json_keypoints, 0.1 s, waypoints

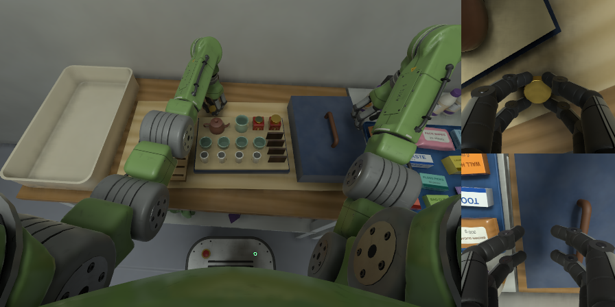R 487 -421 162, 0 0 -100, 2 100 0, 32, tips 19 -24 147, 18 24 147, -18 24 147, -18 -24 146. L 653 72 29, 0 0 -100, 51 86 0, 10, tips 19 12 146, 18 -15 147, -18 -16 147, -18 15 146. Base. Head 0 62. Camera 99 -1 689, 47 0 -88, 0 -100 0
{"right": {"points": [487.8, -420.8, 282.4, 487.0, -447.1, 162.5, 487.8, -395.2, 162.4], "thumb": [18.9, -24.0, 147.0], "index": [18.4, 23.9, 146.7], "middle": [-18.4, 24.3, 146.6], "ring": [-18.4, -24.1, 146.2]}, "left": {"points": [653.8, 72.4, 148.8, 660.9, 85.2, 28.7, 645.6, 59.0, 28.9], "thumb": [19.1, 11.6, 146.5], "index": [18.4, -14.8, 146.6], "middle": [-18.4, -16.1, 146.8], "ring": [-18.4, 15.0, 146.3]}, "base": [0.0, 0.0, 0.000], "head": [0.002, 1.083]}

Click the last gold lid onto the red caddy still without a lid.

{"right": {"points": [487.4, -420.4, 282.6, 486.8, -447.1, 162.8, 487.6, -395.2, 162.4], "index": [18.4, 23.4, 146.7], "middle": [-18.4, 24.0, 146.5], "ring": [-18.4, -24.2, 146.2]}, "left": {"points": [653.6, 72.9, 149.0, 658.5, 81.0, 28.9, 648.1, 63.2, 29.0], "thumb": [18.8, 8.0, 144.9], "index": [18.4, -8.8, 144.1], "middle": [-18.4, -9.1, 143.8], "ring": [-18.4, 9.9, 143.8]}, "base": [0.7, -0.1, 0.001], "head": [0.006, 1.081]}
